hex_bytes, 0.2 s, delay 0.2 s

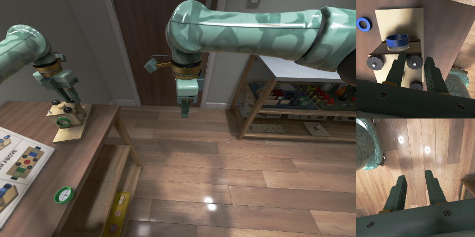R 18 287 299, 0 100 1, -6 -1 100, 31. L -426 350 420, -1 100 -1, 100 1 -8, 32. Base. Head 3 48. Camera 1221, 0 74 67, 100 0 0

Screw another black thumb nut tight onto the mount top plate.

800800800800800800B6E801804749806810801B6D800800800800800
